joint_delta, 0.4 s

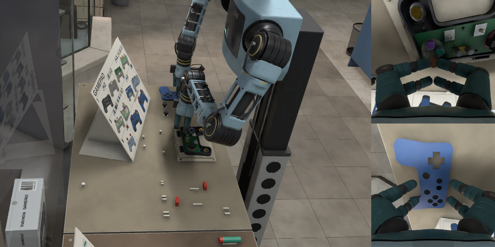R joints 34 85 -99 127 34 -47 -25, 198 -326 29, 1 0 -100, -1 100 0, 54, tips 19 -35 118, 19 35 118, -19 35 118, -19 -35 118. L joints 19 10 -83 101 14 -91 -17, 231 -54 33, 10 -2 -99, 18 98 0, 7, tips 19 12 108, 19 -12 108, -19 -8 107, -19 9 107. Torso joints 892. Base. Camera 520 1326 1069, -18 -79 -58, -98 13 12

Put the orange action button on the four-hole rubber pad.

R500499500500500499501501t500500500i500500500m500501500r500500500 L498503499495498508499493t500498499i500504498m500500500r500500500
